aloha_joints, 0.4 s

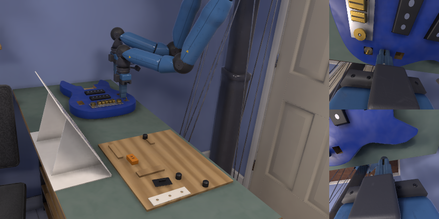R joints 9 6 102 0 -108 -29, 465 -279 110, 0 0 -100, 34 -94 0, 4. L joints -39 18 77 0 -95 58, 445 -78 61, 0 0 -100, 33 -94 0, 5. Torso joints 819. Base. Camera 569 1451 652, -21 -90 -40, -98 19 7
[-0.676, 0.319, 1.343, 0.002, -1.662, 1.015, 0.05, 0.162, 0.109, 1.781, 0.000, -1.889, -0.508, 0.05, 0.819, 0.000, 0.000, 0.000]

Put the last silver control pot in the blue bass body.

[-0.676, 0.320, 1.340, 0.002, -1.659, 1.015, 0.17, 0.162, 0.109, 1.781, 0.000, -1.889, -0.508, 0.00, 0.819, 0.000, 0.000, 0.000]
